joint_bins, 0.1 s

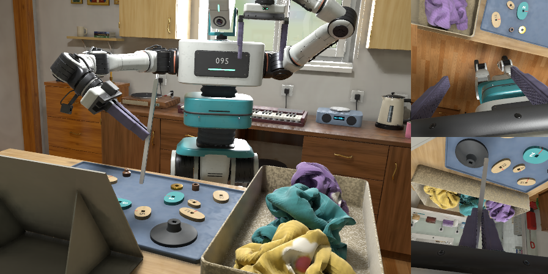R joints 89 41 -86 45 -42 82 -80, 627 -225 262, 11 78 -61, -99 15 0, 9. L joints 125 31 -69 106 -46 115 -89, 280 120 455, 0 0 -100, 0 -100 0, 128. Torso joints 407. Base. Camera 1606 -98 514, -97 3 -25, 2 100 4

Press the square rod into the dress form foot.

123 126 130 133 130 112 135 0 128 128 128 128 128 128 128 255 128 128 128 128
